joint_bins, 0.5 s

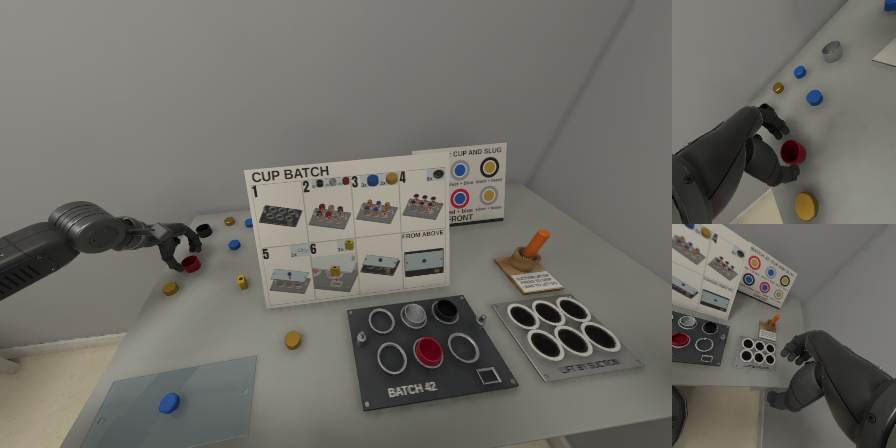R joints 145 78 -73 129 -72 108 -125, 298 -301 304, 0 0 -100, 100 0 0, 60, tips 15 10 124, 21 85 126, 4 85 125, -12 85 122, -27 83 111. L joints 95 103 -88 112 73 -54 29, 404 528 38, 0 0 -100, -97 -23 0, 51, tips 15 -14 124, 24 -79 126, 6 -79 126, -10 -40 66, -21 -39 59. Torso joints 190. Base. Camera 153 27 463, 72 25 -65, 29 -96 -4

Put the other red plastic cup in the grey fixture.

128 128 128 128 128 128 128 160 128 128 128 128 128 128 128 128 128 128 128 128 128 128 128 125 128 124 129 123 136 132 89 128 123 128 128 135 128 128 135 128 128 128 128 128 128 128 128 128 128 128
